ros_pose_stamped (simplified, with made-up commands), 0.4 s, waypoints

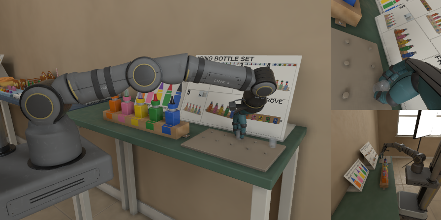R 561 -256 26, 0 0 -100, 61 80 0, 17, tips 13 24 105, 20 54 105, 6 54 105. Base. Camera -98 -661 329, 62 74 -28, 76 -65 -4
pose: {position: {x: 0.5614, y: -0.2558, z: 0.0259}, orientation: {x: -0.319, y: -0.948, z: 0.002, w: 0.001}}
gripper: {position: 0.0173}
thumb: {thumb_x: 0.0128, thumb_y: 0.0240, thumb_z: 0.1046}
index: {index_x: 0.0201, index_y: 0.0540, index_z: 0.1054}
middle: {middle_x: 0.0057, middle_y: 0.0539, middle_z: 0.1049}
base: {forward: 0.0000, left: 0.0000, turn_left: 0.000}

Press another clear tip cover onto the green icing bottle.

pose: {position: {x: 0.5487, y: -0.2254, z: 0.0685}, orientation: {x: -0.309, y: -0.951, z: -0.002, w: 0.002}}
gripper: {position: 0.0000}
thumb: {thumb_x: 0.0138, thumb_y: 0.0364, thumb_z: 0.1013}
index: {index_x: 0.0192, index_y: 0.0481, index_z: 0.1033}
middle: {middle_x: 0.0047, middle_y: 0.0500, middle_z: 0.1029}
base: {forward: 0.0000, left: -0.0003, turn_left: 0.000}
